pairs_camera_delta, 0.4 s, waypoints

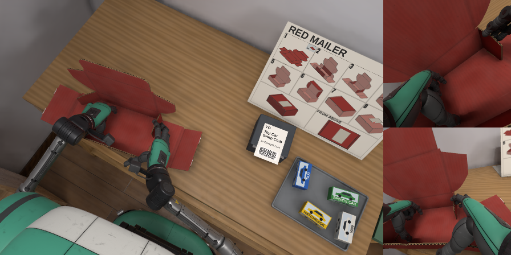R -160 48 938, -66 -19 72, 54 -79 29, 96, tips 15 -31 112, 25 126 112, 3 127 112, -12 124 110, -29 119 90. L -277 -12 1005, -1 34 94, -33 89 -32, 57, tips 15 2 124, 15 -96 125, 6 -44 74, -10 -40 66, -21 -39 60. Base. Camera 960, 2 -34 -94

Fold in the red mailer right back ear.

R: position x=+11 y=-9 z=+12 rotation rx=+0.6 ry=+1.7 rz=+2.6 thumb thumb_x=+1 thumb_y=+13 thumb_z=+7 index index_x=-3 index_y=-11 index_z=+5 middle middle_x=+1 middle_y=-7 middle_z=+3 ring ring_x=+0 ring_y=-6 ring_z=+4 little little_x=+1 little_y=-4 little_z=+4 | L: position x=-1 y=+7 z=+15 rotation rx=-0.2 ry=-0.1 rz=+0.0 grip=-15 thumb thumb_x=+2 thumb_y=-6 thumb_z=+1 index index_x=+1 index_y=+5 index_z=+1 ring ring_x=+0 ring_y=+0 ring_z=+0 little little_x=+0 little_y=+0 little_z=+0 | base forward=+0 left=+0 turn_left=+0.0
